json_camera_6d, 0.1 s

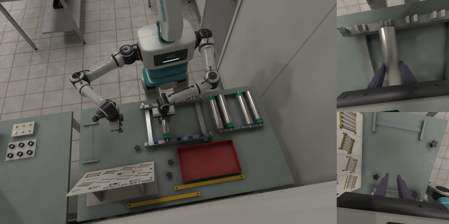R -286 95 1188, 1 43 90, -16 -89 42, 30. L -27 60 1316, 1 43 90, 99 -14 6, 49. Base. Camera 2127, -1 -43 -90
{"right": {"position": [-0.286, 0.095, 1.188], "rotation": [-0.987, 0.150, -0.065, -0.163, -0.891, 0.423], "gripper": 0.030}, "left": {"position": [-0.027, 0.060, 1.316], "rotation": [-0.153, -0.890, 0.429, 0.988, -0.141, 0.061], "gripper": 0.049}, "base": [0.000, 0.000, 0.000]}

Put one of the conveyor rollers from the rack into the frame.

{"right": {"position": [-0.286, 0.094, 1.188], "rotation": [-0.987, 0.150, -0.065, -0.163, -0.891, 0.424], "gripper": 0.030}, "left": {"position": [-0.027, 0.059, 1.316], "rotation": [-0.154, -0.890, 0.430, 0.988, -0.141, 0.062], "gripper": 0.064}, "base": [0.000, 0.000, 0.000]}
